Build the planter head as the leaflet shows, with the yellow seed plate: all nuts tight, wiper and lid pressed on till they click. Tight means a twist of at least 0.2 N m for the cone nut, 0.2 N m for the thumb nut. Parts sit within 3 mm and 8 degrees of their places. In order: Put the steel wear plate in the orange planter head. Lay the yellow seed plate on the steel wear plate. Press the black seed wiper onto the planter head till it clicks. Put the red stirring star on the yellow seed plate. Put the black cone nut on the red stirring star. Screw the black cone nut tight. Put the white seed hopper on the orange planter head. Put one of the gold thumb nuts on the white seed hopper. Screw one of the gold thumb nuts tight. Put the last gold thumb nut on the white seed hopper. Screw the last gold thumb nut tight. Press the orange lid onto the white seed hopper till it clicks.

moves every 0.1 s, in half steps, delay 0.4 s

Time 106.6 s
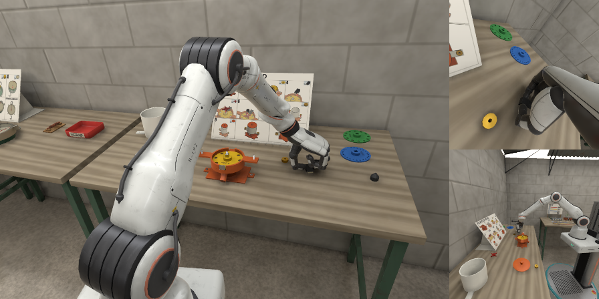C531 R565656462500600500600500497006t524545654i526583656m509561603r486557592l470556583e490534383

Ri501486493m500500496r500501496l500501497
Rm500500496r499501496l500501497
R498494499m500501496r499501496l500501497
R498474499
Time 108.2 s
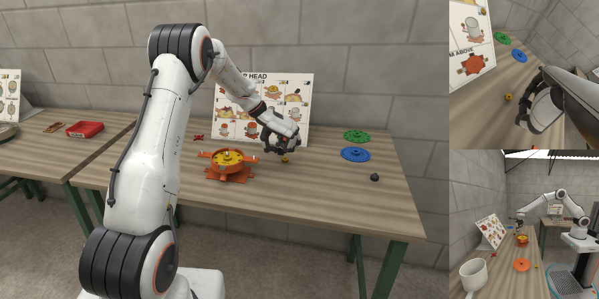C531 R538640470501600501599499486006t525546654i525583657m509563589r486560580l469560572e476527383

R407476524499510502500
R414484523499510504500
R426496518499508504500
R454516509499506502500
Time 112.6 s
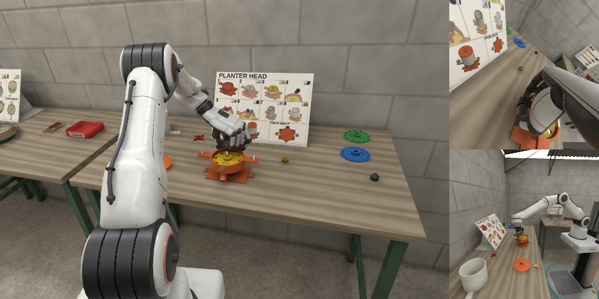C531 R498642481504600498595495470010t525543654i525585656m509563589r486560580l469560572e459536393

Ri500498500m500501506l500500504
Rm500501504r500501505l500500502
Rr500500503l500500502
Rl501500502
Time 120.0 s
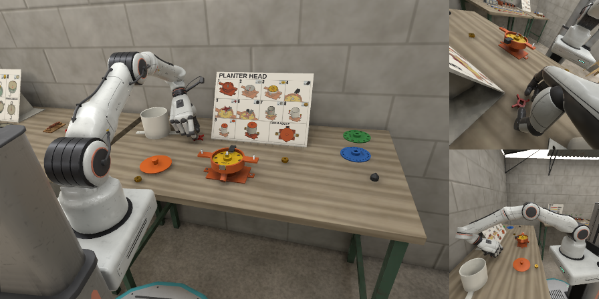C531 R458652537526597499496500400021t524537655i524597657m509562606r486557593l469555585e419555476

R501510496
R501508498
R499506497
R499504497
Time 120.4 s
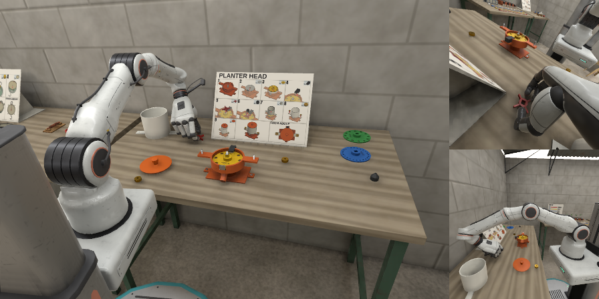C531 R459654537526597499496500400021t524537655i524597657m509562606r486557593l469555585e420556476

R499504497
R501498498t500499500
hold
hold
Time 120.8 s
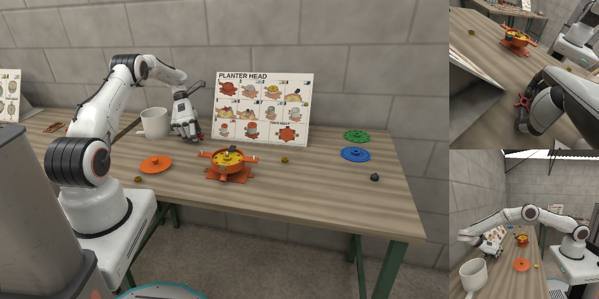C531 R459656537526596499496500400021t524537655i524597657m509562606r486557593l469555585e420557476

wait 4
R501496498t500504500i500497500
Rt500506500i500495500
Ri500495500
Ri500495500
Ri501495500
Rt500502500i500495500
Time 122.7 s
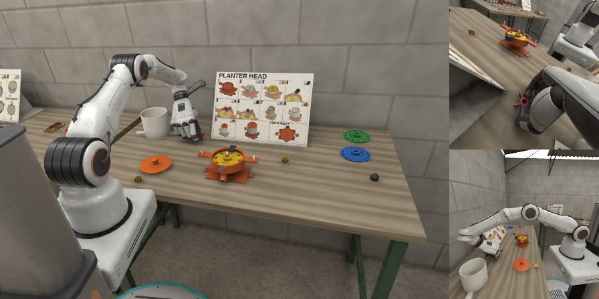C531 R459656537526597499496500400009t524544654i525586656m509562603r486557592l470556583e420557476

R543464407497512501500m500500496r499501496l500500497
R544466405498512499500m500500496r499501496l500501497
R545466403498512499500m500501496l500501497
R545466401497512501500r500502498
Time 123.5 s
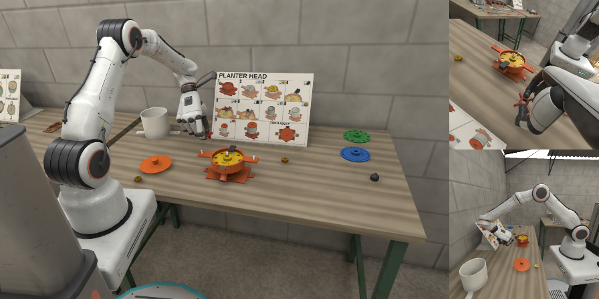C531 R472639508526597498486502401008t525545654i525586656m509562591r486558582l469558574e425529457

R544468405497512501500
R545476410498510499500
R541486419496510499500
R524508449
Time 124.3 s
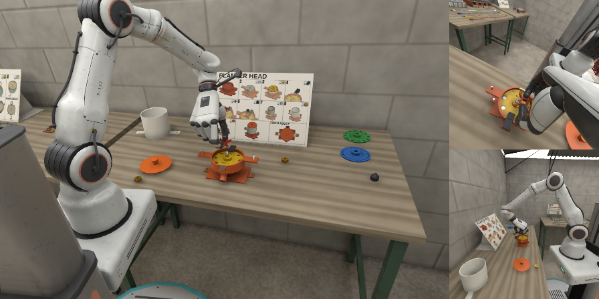C531 R490627468524597493470501405009t525545654i525586656m509564589r485561580l469560572e430512432

hold
hold
R499500497504498501500
R499502496507494505500
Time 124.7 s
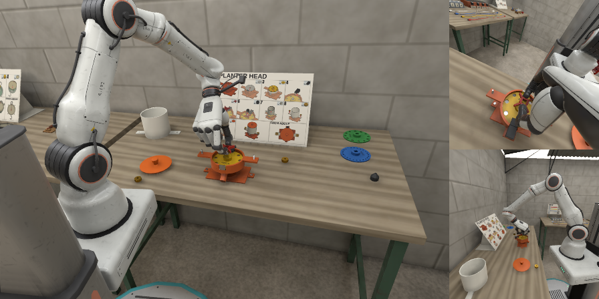C531 R492631465525597492469500405009t525545654i525586656m509564589r485561580l469560572e431513433

R500506494
R499508496
R499510497
R500510500
R500510500
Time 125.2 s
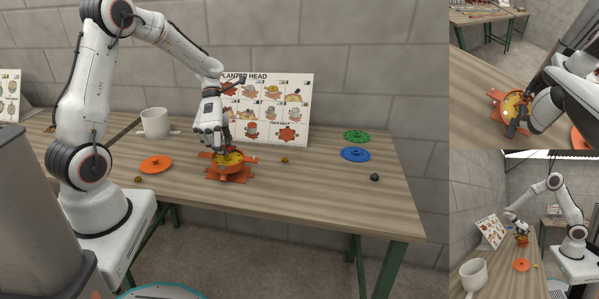C531 R492631465523597495472502404009t525545654i525586656m509564589r485561580l469560572e431513432

R499510497
R499508497
R499508497
R498510499
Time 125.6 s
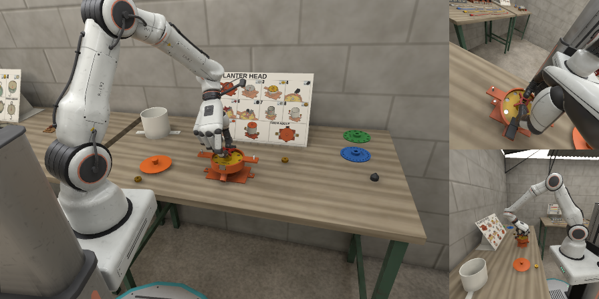C531 R492634465523597495472502404009t525545654i525586656m509564589r485561580l469560572e431513433

R498510499
R499506497
R499504497
R501502498
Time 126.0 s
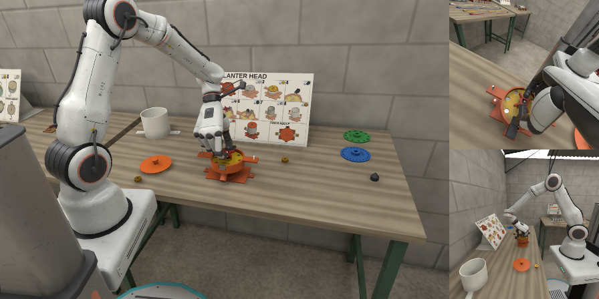C531 R492636465523597495472502404009t525545654i525586656m509564589r485561580l469560572e432514433

R501502498
hold
hold
R501498498
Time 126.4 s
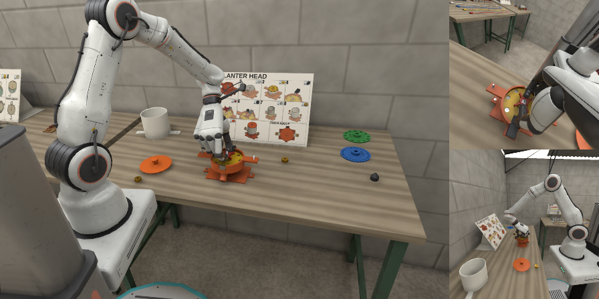C531 R492637465523597495472502404009t525545654i525586656m509564589r485561580l469560572e432514434

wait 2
R498500499
Rt501508497i502492497
R499502497t500501500i500498500
R499504497t500499500i500501500
Rt500499500i500502500
Rt500498500i500502500
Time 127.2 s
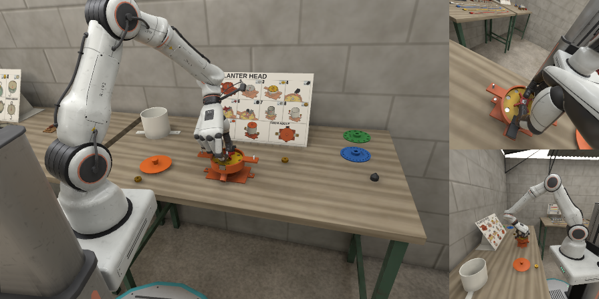C531 R492637465523597495472502404009t525544654i526586656m509564589r485561580l469560572e433514434

Rt500498500i500503500
Rt499493502i498509500m500499505r500499502l501498503
Rt499494500i498510500m500498510r501495505l500498505
Rt500498499i499505500m500498510r500498508l501497508
Rt500501499m500500508r500499505
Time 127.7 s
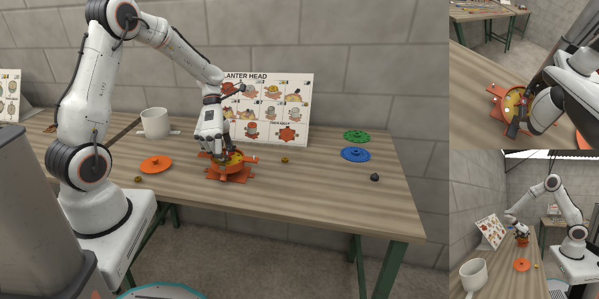C531 R492638465523597495472502404013t525542654i525588656m509564589r485561580l469560572e433514434

Ri500499500m500500506r500500503l500500504
Rr500500503l500500502
Rr500500503l501500502
Rm500500501r500500503l501500502
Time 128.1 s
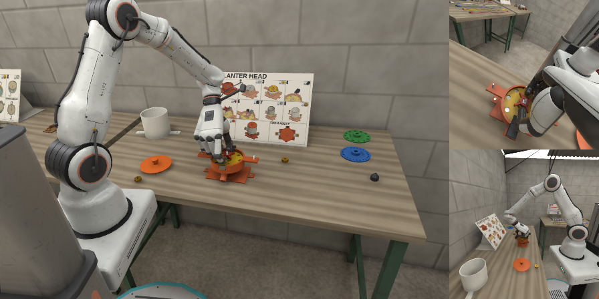C531 R492638465523597495472502404021t524536654i524597656m509561599r486557585l469557578e433515434

Rr500500503l501500502
Rr500500503
Rl500499501
hold
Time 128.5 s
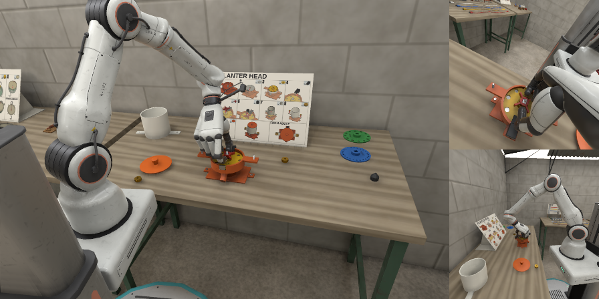C531 R492638465523597495472502404020t524538654i524596656m509561605r486557590l469556582e433514434

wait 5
R503474499
R511452498499496502500
R546462491501484503500
R583490482501470504500
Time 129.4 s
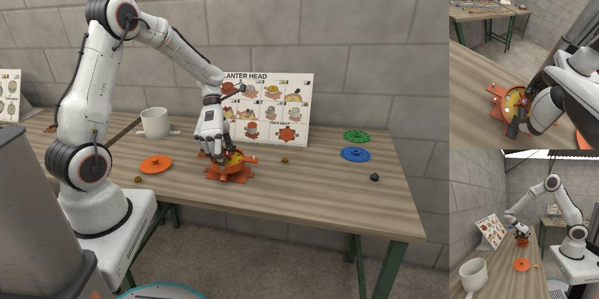C531 R492638465523597495472502404020t524538654i524596656m509561605r486557594l469555585e433514434

R603504479500464506500
R605508480501464504500
R605508480499462502500
R605508478499462502500
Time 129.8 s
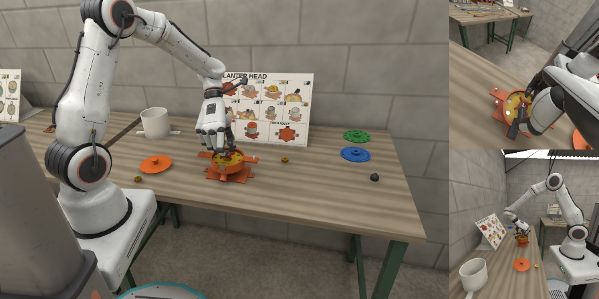C531 R496631464522597497477502403020t524538654i524596656m509561605r486557594l469555585e432513431

R605506480499462504500
R605506480499462504500
R605506480499462502500
R605508480500462500500
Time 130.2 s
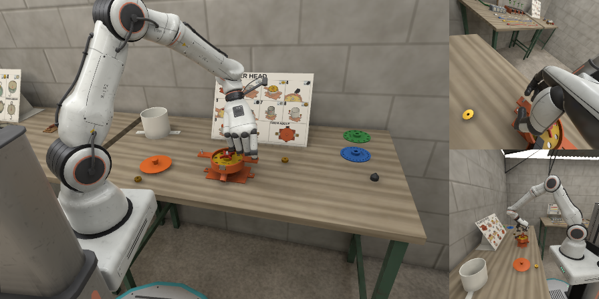C531 R518633460517599502504501400020t524538654i524596656m509561605r486557594l469555585e439515430

R603506479497462501500
R605506480497462501500
R604506482498462499500
R604506482498462499500t500499500
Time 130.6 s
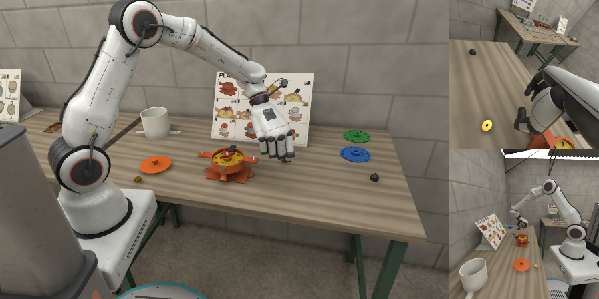C531 R538635456512599505529502404020t524538654i524596656m509561605r486557594l469555585e447519428

R604506482498462499500
R607508480496462499500
R605508480496464499500
R602506481498464499500
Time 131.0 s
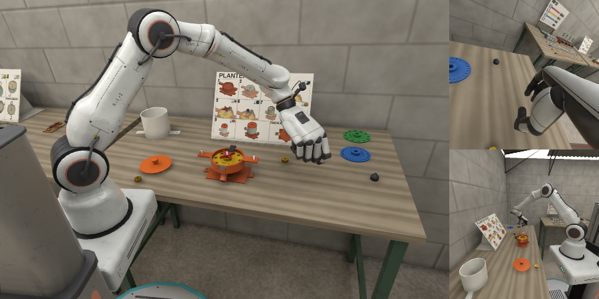C531 R563637451506600506557502418020t524538654i524596656m509561605r486557594l469555585e457524426

R602506481498462499500
R602508481497464497500
R598516481497466497500
R584524483497470497500
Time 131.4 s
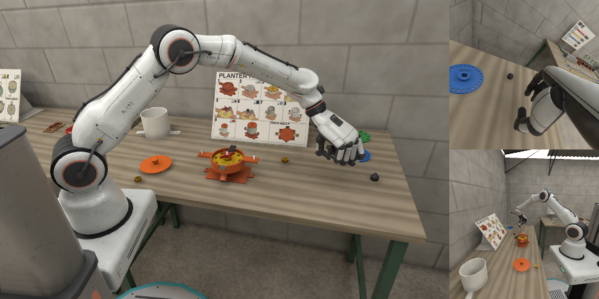C531 R583639447502600504576501435020t524537654i524596656m509561605r486557594l469555585e468534423

R552532491499480496500
R520532497
R504520499
hold
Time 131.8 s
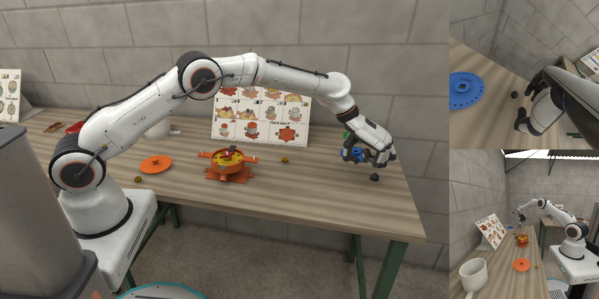C531 R607642442498600501592502461021t524537654i524596656m509561605r486557594l469555585e480551419

hold
hold
hold
hold
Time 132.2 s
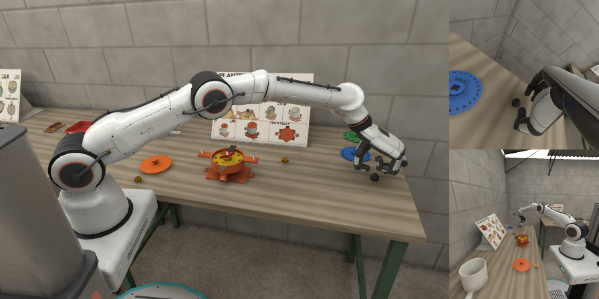C531 R614648440499600500595501469021t524537654i524596656m509561605r486557594l469555585e485561418

R497498501
hold
R497498501
hold
hold
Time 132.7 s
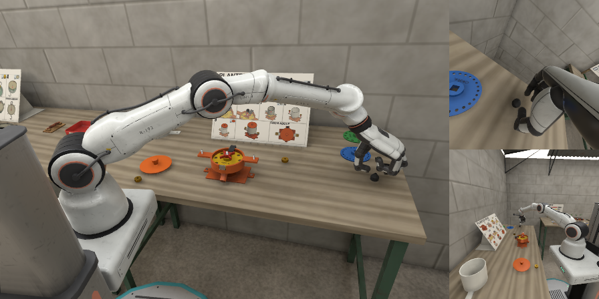C531 R615648440500600500595500469021t524537654i524596656m509561605r486557594l469555585e485560418

hold
R497498501
R501502504
R502504505
R502506505
R501508503
R499508502
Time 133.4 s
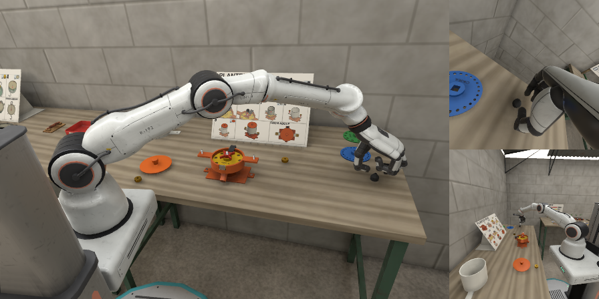C531 R615648441500600500595500469021t524537654i524596656m509561605r486557594l469555585e485560418

R498508499
R498508499
R498510499
R498510499
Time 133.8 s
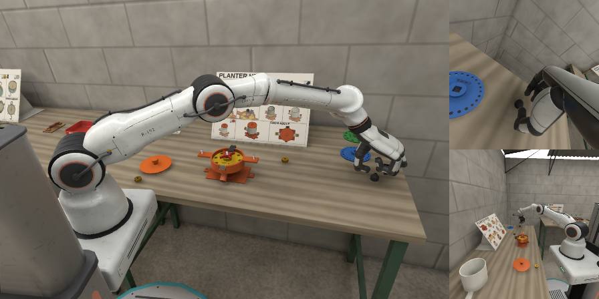C531 R615650442500600500595500469021t524537654i524596656m509561605r486557594l469555585e486563419

R498508499
R498508499
R498508499
R498508499
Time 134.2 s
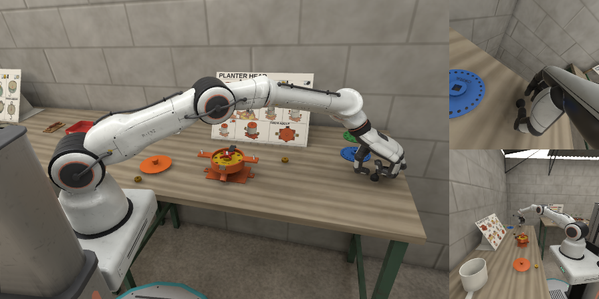C531 R616652442500600500595500469021t524537654i524596656m509561605r486557594l469555585e486565419

R498508499
R498506499
R498504499
hold
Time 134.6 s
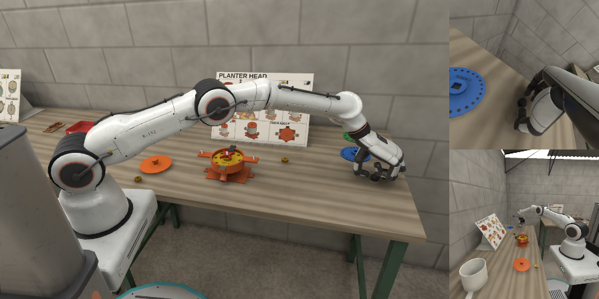C531 R616655442500600500595500469021t524537654i524596656m509561605r486557594l469555585e486566419

R496502499
R496504499i500500501
R498498499i500501501
hold
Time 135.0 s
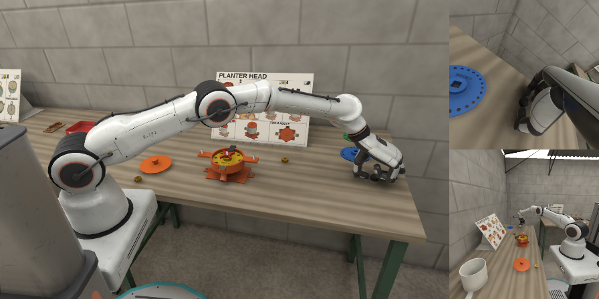C531 R616656442500600500595500469020t524537654i524596656m509561605r486557594l469555585e486567419

hold
R496498499
hold
hold
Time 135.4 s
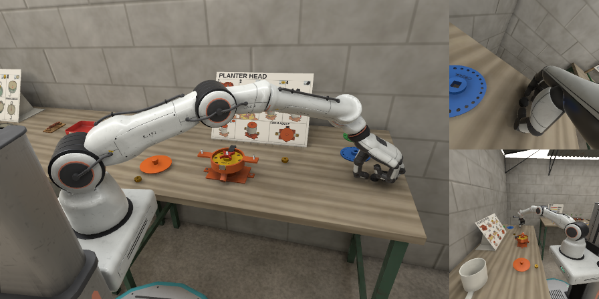C531 R616656442500600500595500469020t524537654i524596656m509561605r486557594l469555585e486567419

Rt501503501i500498501
Rt500505500i500495500
Rt500505500
Rt500503500i501495500
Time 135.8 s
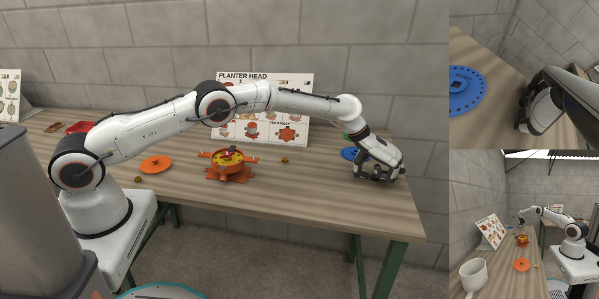C531 R616656442500600500595500469021t524537654i524596656m509561605r486557594l469555585e486567419

Ri500495500
Rt500502500i500495500
Rt500502500i500495500
Rt500499500i500499500
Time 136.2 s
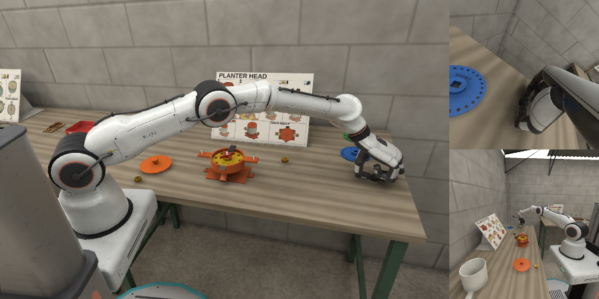C531 R616656442500600500595500469014t524542655i524592656m509561605r486557594l469555585e486567419

Rt501505497i501495497m500501499r500500498l501501498
Rt501512494i502489494m500500496r500500496l501501496
Rt502518493i503484492m500500495r500500496
Rt502516494m500500495r500500496l501501496
Rt502517494i503483493m500500495r500500496l501501497
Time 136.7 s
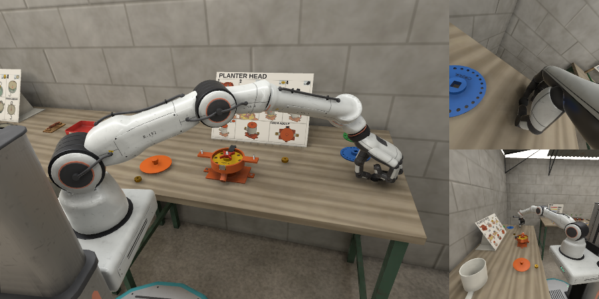C531 R616656442500600500595500469010t524543655i525587657m509561605r486557594l469555585e486567419

Rm500500496r500501496l501501497
Ri503483492m500500496r500501496l500501497
Rm500500496r500501496l500501497
Rm500500496r499501496l500501497
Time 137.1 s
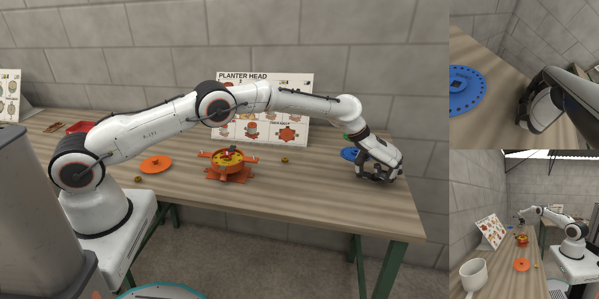C531 R616657442500600500595500469007t525546653i525586655m509562600r486557589l470556580e486567419

R496496499m500501496r499501497l500501497
R496476501
R489452500m500502498r500502498l500501498
R466450505500504500500
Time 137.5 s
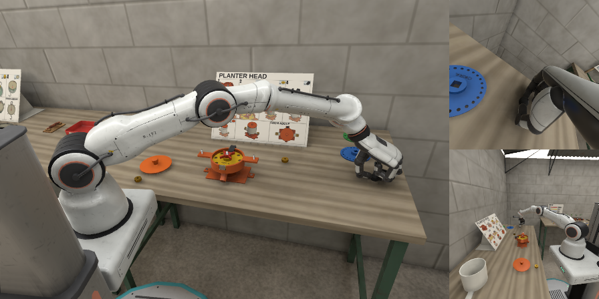C531 R616656442500600500595500469007t525546654i525585656m509562594r486558584l470558576e486567419

R438466508500506500500
R419476512500508500500
R404476515500512500500
R397478517499512502500
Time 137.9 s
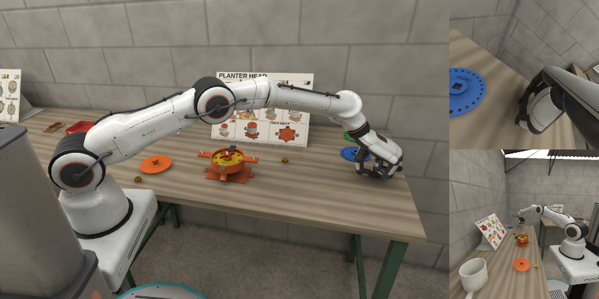C531 R615652442500600500595500469007t525546654i525585656m509563590r486559581l469559573e485563419

R392478517499512504500
R393478515499514504500
R391478515499514504500
R392478513499512504500
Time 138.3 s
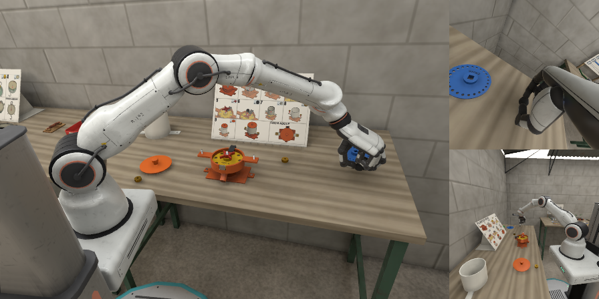C531 R602646445501600501593499464008t525546654i525585656m509564589r486560580l469560572e475542420

R394478513499512504500
R395478516499512504500
R395480516499514504500
R395480516499514504500
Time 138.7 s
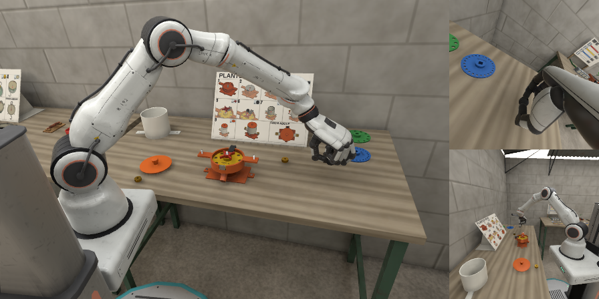C531 R576641449502600501589499454008t525546654i525585656m509564589r486560580l469560572e461526421

R395480516498512506500
R392478517498512506500
R392478517499512504500
R394478518499512504500
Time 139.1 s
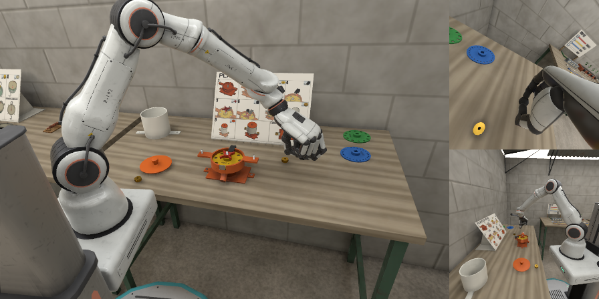C531 R553636453503600501584498445008t525546654i525585656m509564589r486560580l469560572e447516421

R394480518501512504500
R392480517501514504500
R393480515499514504500
R395482516499512504500
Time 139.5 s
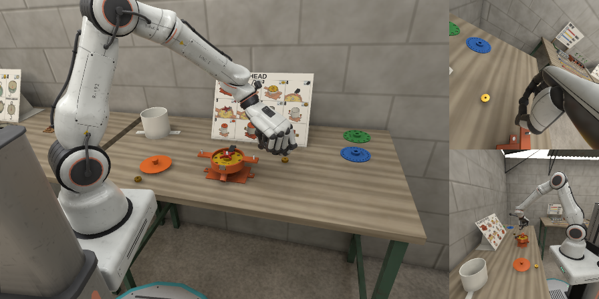C531 R530632457502600500578499438008t525546654i525585656m509564589r486560580l469560572e434509420

R402488514501512504500
R421502513501510504500
R457522508
R486530504
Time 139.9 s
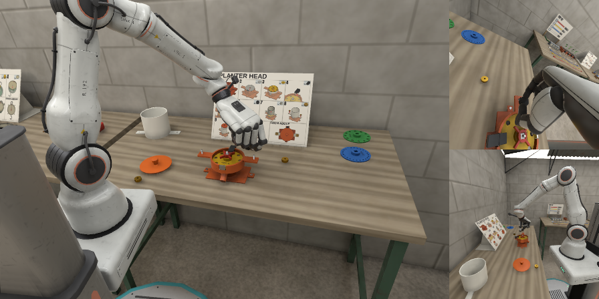C531 R507628461503600501572499430008t525546654i525585656m509564589r486560580l469560572e423505417

R499518502
R500504500
hold
hold
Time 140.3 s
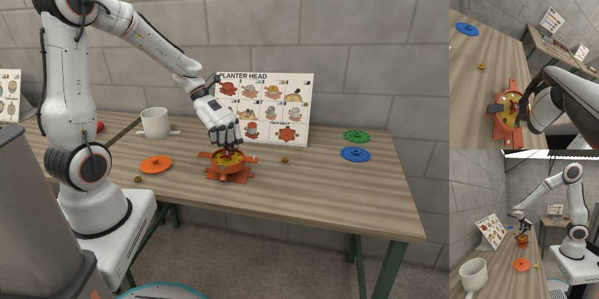C531 R491628464503600500567499426008t525546654i525585656m509564589r486560580l469560572e418503416

hold
hold
hold
R501500498
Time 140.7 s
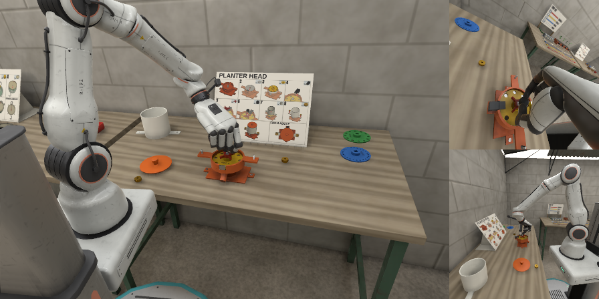C531 R491631464501600500567500426008t525546654i525585656m509564589r486560580l469560572e419504417

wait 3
R500500500
R499504502
R499508504499502502500
R499508502
R500508500t501516493i504483490r499501499
R499506497
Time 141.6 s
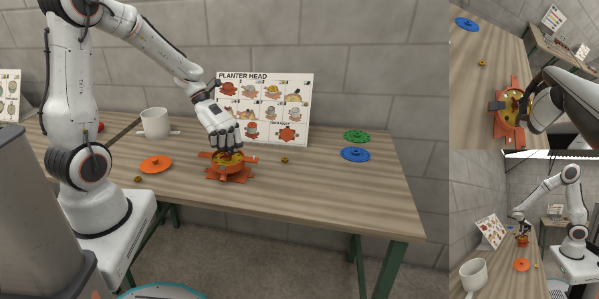C531 R491631464501600500567500426008t525546654i525585656m509564589r486560580l469560572e419504417

R498504499
R500504500
R500504500
R499504502
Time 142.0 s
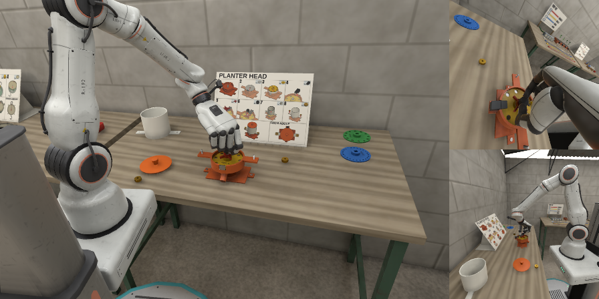C531 R491633465500600500566500425008t525546654i526585656m509564589r486560580l469560572e420505419

hold
R500498500500500500500
hold
hold
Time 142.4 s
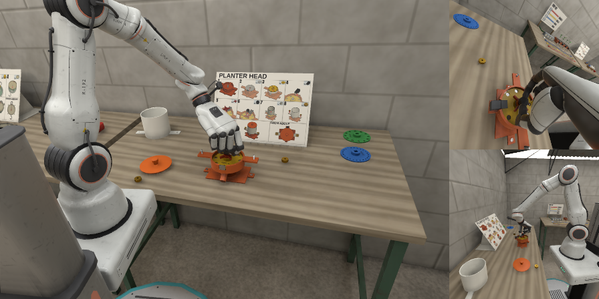C531 R491634464500600500566500425008t524545654i528585656m509564589r485561579l469560572e420505419

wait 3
R499500502t502513495i501487494
Rt501504498i500495498
Rt500499500i500501500
Rt500499500
Rt500498500i500501500
Rt500498500i500502500
Rt500494500i499506500m500499502r500499502l500499502
Rt500494500i498509500m500499508r501496504l501496504
Rt500496500i498506500m500497510r500498508l500498506
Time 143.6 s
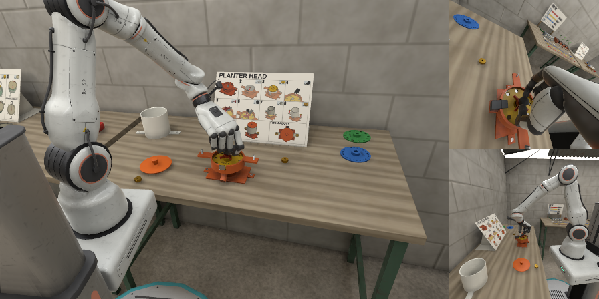C531 R491634465500600500566500425011t524543654i527588656m509564589r485561579l469560572e420505419

Ri498502500m499499510r500499506l501498508
R499496497m499500507r500500504
R500488500m500501505r500500503l501498504
R501480503r500500503l501500503
R501476503r500500503
